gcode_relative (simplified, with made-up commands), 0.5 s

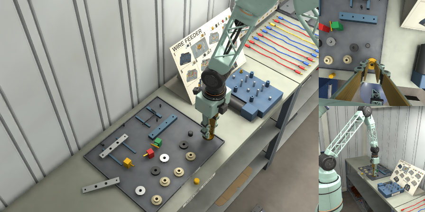R 635 133 854, 1 0 -100, -2 -100 0, 23. Base. Camera 123 929 2099, 46 -46 -76, -73 -69 -3

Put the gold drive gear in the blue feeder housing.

G91 G1 X7.0 Y-129.2 Z28.7 A0.2 B0.1 C-6.3 S0.2
